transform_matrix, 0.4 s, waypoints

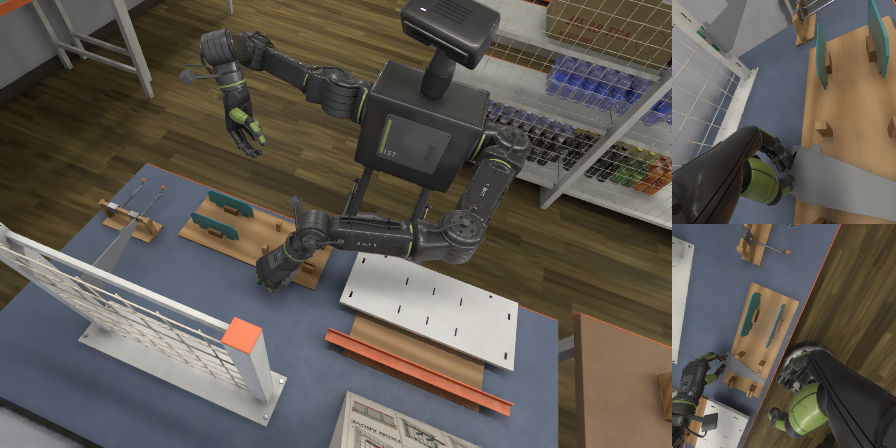R 277 -345 1016, 32 86 -40, 0 -42 -91, 33, tips 15 22 124, 24 71 126, 7 71 126, -10 40 66, -21 40 60. L 489 -193 825, -6 13 -99, -60 79 14, 10, tips 15 -35 124, 24 -60 125, 6 -59 125, -10 -40 66, -22 -39 59. Base. Camera 817 -12 1632, -55 -11 -83, -35 93 11
right matrix: 0.948 -0.001 0.320 0.277 -0.290 -0.421 0.859 -0.345 0.134 -0.907 -0.400 1.016; gripper: 0.033; thumb: 0.015 0.022 0.124; index: 0.024 0.071 0.126; middle: 0.007 0.071 0.126; ring: -0.010 0.040 0.066; little: -0.021 0.040 0.060
left matrix: -0.797 -0.600 -0.062 0.489 -0.603 0.787 0.132 -0.193 -0.031 0.143 -0.989 0.825; gripper: 0.010; thumb: 0.015 -0.035 0.124; index: 0.024 -0.060 0.125; middle: 0.006 -0.059 0.125; ring: -0.010 -0.040 0.066; little: -0.022 -0.039 0.059
base: 0.000 0.000 0.000

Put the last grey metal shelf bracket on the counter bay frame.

right gripper: 0.034; thumb: 0.015 0.023 0.124
left matrix: -0.798 -0.599 -0.065 0.478 -0.601 0.788 0.134 -0.193 -0.029 0.146 -0.989 0.823; gripper: 0.011; thumb: 0.015 -0.034 0.125; middle: 0.006 -0.061 0.127; ring: -0.010 -0.040 0.065; little: -0.021 -0.039 0.060
